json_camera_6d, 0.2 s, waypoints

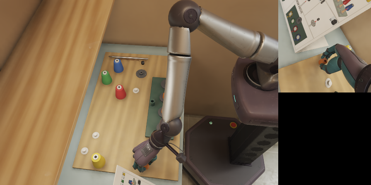R 28 288 900, 5 55 83, -85 46 -26, 16, tips 15 31 124, 24 62 125, 6 62 125, -10 41 57, -22 41 52. Base. Camera 1758, -5 -55 -83
{"arm": {"position": [0.028, 0.288, 0.900], "rotation": [0.528, 0.695, -0.488, -0.848, 0.462, -0.260], "gripper": 0.016, "thumb": [0.015, 0.031, 0.124], "index": [0.024, 0.062, 0.125], "middle": [0.006, 0.062, 0.125], "ring": [-0.010, 0.041, 0.057], "little": [-0.022, 0.041, 0.052]}, "base": [0.000, 0.000, 0.000]}

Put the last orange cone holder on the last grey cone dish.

{"arm": {"position": [0.027, 0.284, 0.895], "rotation": [0.529, 0.694, -0.489, -0.848, 0.463, -0.259], "gripper": 0.001, "thumb": [0.016, 0.043, 0.121], "index": [0.023, 0.057, 0.124], "middle": [0.006, 0.056, 0.123], "ring": [-0.010, 0.041, 0.057], "little": [-0.021, 0.041, 0.052]}, "base": [0.000, 0.000, 0.000]}
